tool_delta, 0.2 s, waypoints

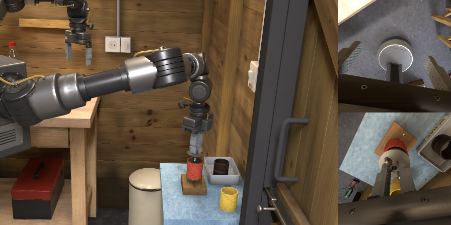R 119 579 1294, 0 100 0, 62 0 79, 16. L -358 397 1733, 0 100 0, 78 0 -62, 110. Camera 730, 2 33 94, 100 -5 0

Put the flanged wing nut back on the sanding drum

R499502503499500497484 L499501499
